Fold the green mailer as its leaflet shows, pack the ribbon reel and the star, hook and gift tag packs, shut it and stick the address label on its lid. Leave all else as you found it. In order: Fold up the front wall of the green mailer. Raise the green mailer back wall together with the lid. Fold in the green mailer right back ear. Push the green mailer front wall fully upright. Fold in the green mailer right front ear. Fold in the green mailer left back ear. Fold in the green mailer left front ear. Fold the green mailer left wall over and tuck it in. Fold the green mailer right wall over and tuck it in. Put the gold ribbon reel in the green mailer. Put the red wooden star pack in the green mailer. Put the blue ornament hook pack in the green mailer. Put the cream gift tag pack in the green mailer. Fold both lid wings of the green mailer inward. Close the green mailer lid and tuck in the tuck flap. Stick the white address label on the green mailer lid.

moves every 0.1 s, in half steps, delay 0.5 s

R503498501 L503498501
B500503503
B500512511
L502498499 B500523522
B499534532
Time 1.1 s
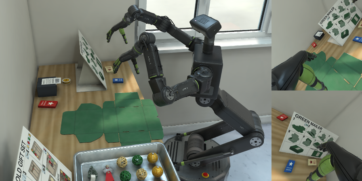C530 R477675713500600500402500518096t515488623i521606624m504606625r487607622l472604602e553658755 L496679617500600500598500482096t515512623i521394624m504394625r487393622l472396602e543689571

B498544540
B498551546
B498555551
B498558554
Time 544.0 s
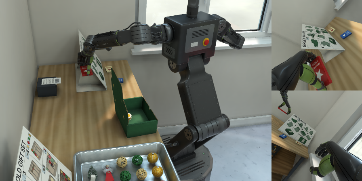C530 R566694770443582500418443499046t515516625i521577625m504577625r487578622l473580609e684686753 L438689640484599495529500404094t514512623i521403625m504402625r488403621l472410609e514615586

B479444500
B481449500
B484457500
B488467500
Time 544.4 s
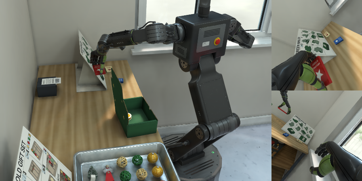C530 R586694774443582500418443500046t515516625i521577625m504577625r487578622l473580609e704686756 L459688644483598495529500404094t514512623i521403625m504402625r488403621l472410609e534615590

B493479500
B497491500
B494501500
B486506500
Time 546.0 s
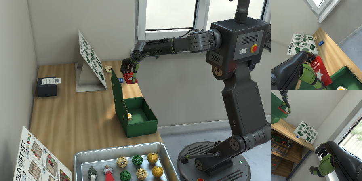C530 R628694746443582500418443499046t515516625i521577625m504577625r487578622l473580609e745686729 L501689617483598495529500404094t514512623i521403625m504402625r488403621l472410609e575615562

Lt499477505r500503501 B472510500
B482507500
hold
hold
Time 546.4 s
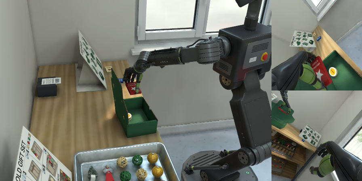C530 R632693723443582500418443499046t515516625i521577625m504577625r487578622l473580609e750686704 L505689593483598495529500404094t514512623i521403625m504402625r488403621l472410609e580615537

hold
hold
hold
hold
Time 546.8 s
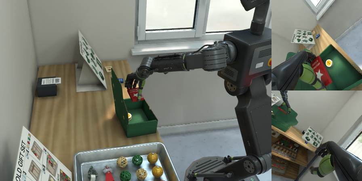C530 R635693707443582500418443499046t515516625i521577625m504577625r487578622l473580609e752686690 L508689577483598495529500404095t514512623i521403625m504402625r487403622l472410609e582615523

hold
hold
hold
L506512508
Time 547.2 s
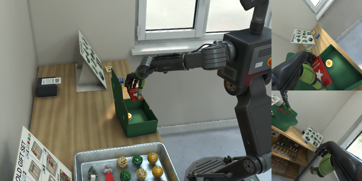C530 R635694708443582499418443500046t515516625i521577625m504577625r487578622l473580609e752686690 L508689578483598495529500404095t514512623i521403625m504402625r487403622l472410609e582615523

L514528511
L521544514500498500500
L523554515
L523564515
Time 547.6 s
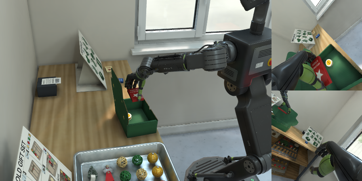C530 R635694707443582500418443499046t515516625i521577625m504577625r487578622l473580609e752686690 L508689577483598495529500404095t514512623i521403625m504402625r487403622l472410609e582615523

L521570514
L517570512500498500500
L512570510
L505568506t500476505i500513501r500502500
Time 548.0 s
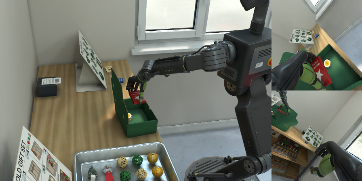C530 R635694707443582500418443499046t515516625i521577625m504577625r487578622l473580609e752686690 L511695579483598495530500404095t514512623i521403625m504402625r487403622l472410609e582616523

L503570501e468532507
L503570501
L503566501
L503552501
